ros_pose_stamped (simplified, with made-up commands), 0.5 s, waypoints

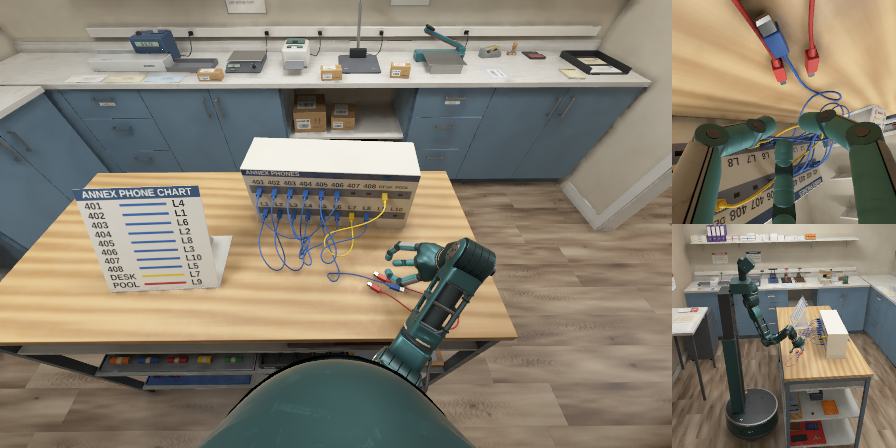R 475 -151 88, 38 64 -67, -34 77 54, 23, tips 0 -18 152, 22 13 152, -14 8 152. Base. Head 0 50. Camera 107 0 688, 64 0 -77, 0 -100 0
pose: {position: {x: 0.4749, y: -0.1508, z: 0.0881}, orientation: {x: -0.098, y: 0.909, z: 0.324, w: 0.244}}
gripper: {position: 0.0230}
thumb: {thumb_x: 0.0000, thumb_y: -0.0180, thumb_z: 0.1524}
index: {index_x: 0.0220, index_y: 0.0127, index_z: 0.1522}
middle: {middle_x: -0.0138, middle_y: 0.0080, middle_z: 0.1525}
base: {forward: 0.0000, left: 0.0000, turn_left: 0.000}
head: {pan: 0.000, tilt: 0.872}

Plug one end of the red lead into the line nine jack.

pose: {position: {x: 0.4749, y: -0.1506, z: 0.0473}, orientation: {x: -0.098, y: 0.909, z: 0.323, w: 0.245}}
gripper: {position: 0.0241}
thumb: {thumb_x: 0.0000, thumb_y: -0.0182, thumb_z: 0.1517}
index: {index_x: 0.0220, index_y: 0.0127, index_z: 0.1523}
middle: {middle_x: -0.0136, middle_y: 0.0080, middle_z: 0.1524}
base: {forward: -0.0001, left: 0.0000, turn_left: 0.000}
